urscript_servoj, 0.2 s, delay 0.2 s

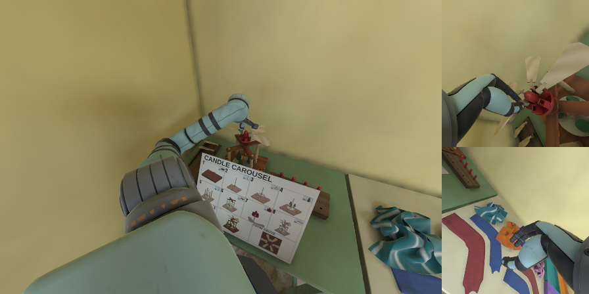R joints 29 83 -13 95 118 -76 -2, 482 -417 334, 9 -3 -100, 80 59 5, 32, tips 13 17 104, 20 61 105, 6 62 105. L joints 4 61 16 116 70 -115 79, 399 527 270, -3 16 -99, -81 -58 -7, 0, tips 13 -34 104, 14 -47 105, 6 -38 53. Torso joints 341. Base. Head 61 41. Camera 53 74 678, 34 66 -67, 87 -48 -4
servoj([0.5052, 1.4421, -0.2212, 1.6664, 2.0646, -1.3206, -0.0315]) # right
rq_move(154) # right
set_thumb([0.013, 0.017, 0.104]) # right
set_index([0.020, 0.061, 0.105]) # right
set_middle([0.006, 0.062, 0.105]) # right
servoj([0.0670, 1.0593, 0.2802, 2.0172, 1.2186, -2.0066, 1.3756]) # left
rq_move(255) # left
set_thumb([0.013, -0.034, 0.104]) # left
set_index([0.014, -0.047, 0.105]) # left
set_middle([0.006, -0.038, 0.053]) # left
set_torso([0.341])
set_base([0.000, 0.000, 0.0000])
set_head([1.0658, 0.7184])

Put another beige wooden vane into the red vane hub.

servoj([0.0789, 1.0605, 0.2488, 2.0151, 1.2154, -2.0434, 1.4202]) # left
set_thumb([0.013, -0.044, 0.100]) # left
set_index([0.015, -0.036, 0.101]) # left
set_base([0.000, 0.000, 0.0002])
